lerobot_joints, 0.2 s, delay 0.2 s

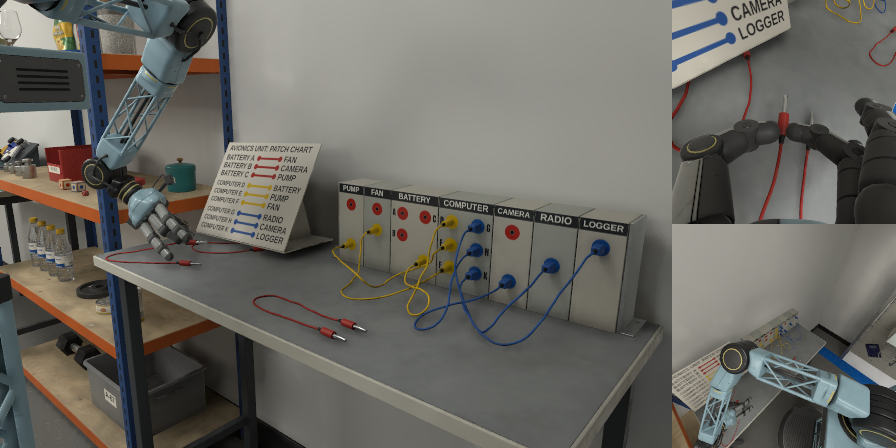R joints 6 87 41 95 82 -91 70, 646 61 50, 10 -77 -63, -95 -27 18, 6, tips 0 -17 158, 30 94 176, 0 12 161, -30 99 175. Torso joints 788. Base. Camera -469 -713 412, 92 31 -24, 32 -95 -1
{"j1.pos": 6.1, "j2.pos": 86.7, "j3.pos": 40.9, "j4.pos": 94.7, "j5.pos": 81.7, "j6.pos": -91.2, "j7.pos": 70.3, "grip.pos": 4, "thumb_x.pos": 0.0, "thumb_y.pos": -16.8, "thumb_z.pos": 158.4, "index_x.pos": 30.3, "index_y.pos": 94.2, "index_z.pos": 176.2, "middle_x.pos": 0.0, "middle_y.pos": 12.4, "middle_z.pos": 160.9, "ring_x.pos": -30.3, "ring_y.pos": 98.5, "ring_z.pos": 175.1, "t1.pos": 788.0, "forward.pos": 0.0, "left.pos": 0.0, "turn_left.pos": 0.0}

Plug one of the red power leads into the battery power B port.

{"j1.pos": 9.3, "j2.pos": 79.2, "j3.pos": 44.4, "j4.pos": 101.6, "j5.pos": 84.8, "j6.pos": -93.8, "j7.pos": 69.3, "grip.pos": 0, "thumb_x.pos": 0.0, "thumb_y.pos": -3.8, "thumb_z.pos": 150.4, "index_x.pos": 30.3, "index_y.pos": 93.8, "index_z.pos": 176.1, "middle_x.pos": 0.0, "middle_y.pos": -9.7, "middle_z.pos": 145.9, "ring_x.pos": -30.3, "ring_y.pos": 94.3, "ring_z.pos": 175.8, "t1.pos": 791.8, "forward.pos": 0.0, "left.pos": 0.0, "turn_left.pos": 0.0}
